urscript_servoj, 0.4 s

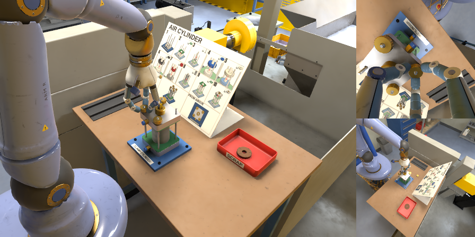R joints -5 4 11 117 -1 59 -82, 403 100 162, 0 0 -100, -15 99 0, 21, tips 0 -19 146, 16 10 146, -15 8 145. Torso joints 503. Base. Camera 1 -407 646, 57 52 -64, 69 -72 3
servoj([-0.0937, 0.0691, 0.1993, 2.0349, -0.0176, 1.0369, -1.4239])
rq_move(218)
set_thumb([0.000, -0.019, 0.146])
set_index([0.016, 0.010, 0.146])
set_middle([-0.015, 0.008, 0.145])
set_torso([0.503])
set_base([0.000, 0.000, 0.0000])

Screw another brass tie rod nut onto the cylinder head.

servoj([-0.1158, 0.0677, 0.1758, 2.0350, -0.0170, 1.0392, -0.8865])
rq_move(246)
set_thumb([0.000, -0.001, 0.138])
set_index([-0.005, -0.003, 0.132])
set_middle([0.006, -0.004, 0.133])
